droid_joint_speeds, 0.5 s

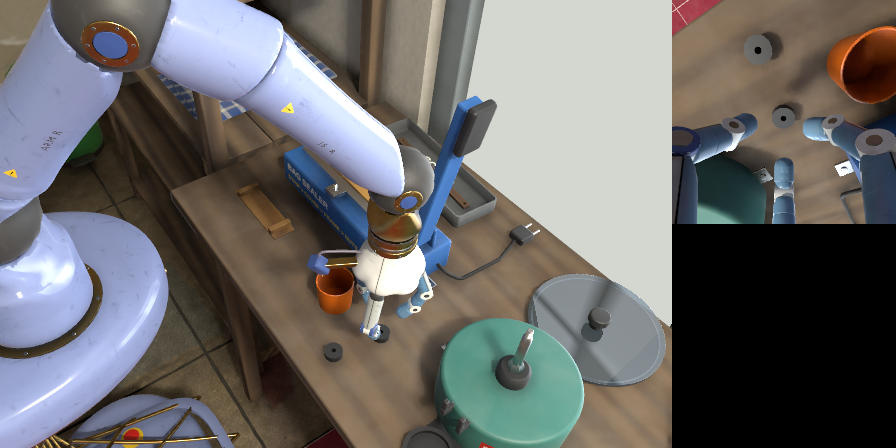R joints 43 35 14 105 -11 42 -55, 446 -239 865, 0 2 -100, 86 52 1, 42, tips 0 -34 146, 23 13 146, -23 13 146. Torso joints 519. Base. Camera 112 -605 1562, 39 56 -73, 82 -57 0

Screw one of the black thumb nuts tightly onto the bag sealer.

[-0.01, 0.11, -0.01, 0.02, -0.05, -0.13, -0.05, 0.69, 0.000, -0.006, 0.005, 0.026, 0.015, 0.009, -0.024, 0.014, 0.009, 0.000, 0.000, 0.000, 0.000]
